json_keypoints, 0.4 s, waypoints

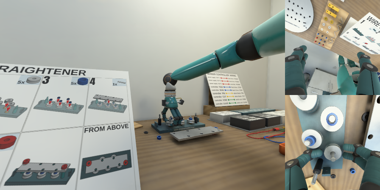R 450 -496 26, -1 0 -100, -93 37 1, 46, tips 0 -32 129, 12 31 131, -12 31 131. L 487 283 377, 0 0 -100, 0 -100 0, 126, tips 0 75 145, 12 -74 147, -12 -74 147. Base. Head -41 2. Camera 175 -60 200, 75 -66 -4, -66 -75 0
{"right": {"points": [451.8, -495.2, 146.1, 480.9, -507.8, 25.8, 419.8, -483.4, 26.5], "thumb": [0.0, -32.0, 129.3], "index": [11.5, 30.8, 130.7], "middle": [-11.5, 31.0, 130.7]}, "left": {"points": [487.5, 283.2, 496.8, 487.5, 210.2, 376.7, 487.3, 356.3, 376.8], "thumb": [0.0, 75.1, 145.4], "index": [11.5, -74.1, 146.5], "middle": [-11.5, -74.1, 146.5]}, "base": [0.0, 0.0, 0.000], "head": [-0.721, 0.037]}

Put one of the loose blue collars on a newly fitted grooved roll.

{"right": {"points": [445.5, -502.7, 193.6, 474.7, -515.6, 73.3, 413.4, -490.7, 73.9], "thumb": [0.0, -31.8, 129.3], "index": [11.5, 31.0, 130.6], "middle": [-11.5, 31.4, 130.6]}, "left": {"points": [487.3, 283.1, 496.7, 487.4, 210.1, 376.7, 487.2, 356.2, 376.7]}, "base": [0.0, -0.1, 0.000], "head": [-0.720, 0.037]}
